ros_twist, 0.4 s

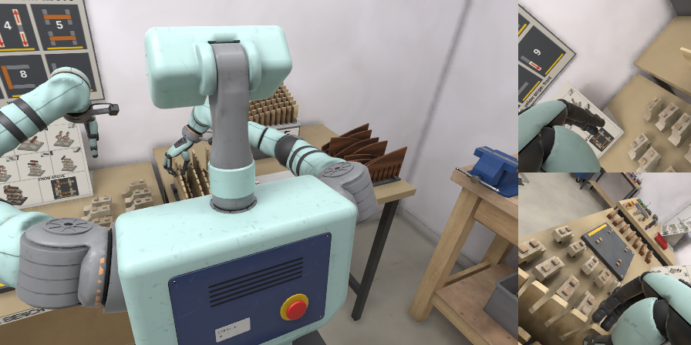R 575 -9 115, 0 0 -100, 0 100 0, 14, tips 13 26 104, 18 52 105, 4 53 105. L 537 203 263, 0 0 -100, -100 0 0, 81, tips 13 10 103, 18 -89 104, 3 -89 105. Base. Camera -317 132 658, 77 -36 -52, -40 -92 4

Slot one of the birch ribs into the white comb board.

right_twist: {linear: {x: 0.001, y: 0.000, z: -0.001}, angular: {x: 0.00, y: 0.00, z: 0.00}}
right_gripper: {position: 0.005}
right_thumb: {thumb_x: 0.001, thumb_y: 0.014, thumb_z: 0.000}
right_index: {index_x: 0.000, index_y: -0.011, index_z: 0.000}
right_middle: {middle_x: 0.000, middle_y: -0.013, middle_z: 0.000}
left_twist: {linear: {x: 0.000, y: 0.000, z: 0.000}, angular: {x: 0.00, y: 0.00, z: 0.00}}
left_gripper: {position: 0.081}
left_thumb: {thumb_x: 0.000, thumb_y: 0.000, thumb_z: 0.000}
left_index: {index_x: 0.000, index_y: 0.000, index_z: 0.000}
left_middle: {middle_x: 0.000, middle_y: 0.000, middle_z: 0.000}
cmd_vel: {linear: {x: 0.000, y: 0.000}, angular: {z: 0.000}}
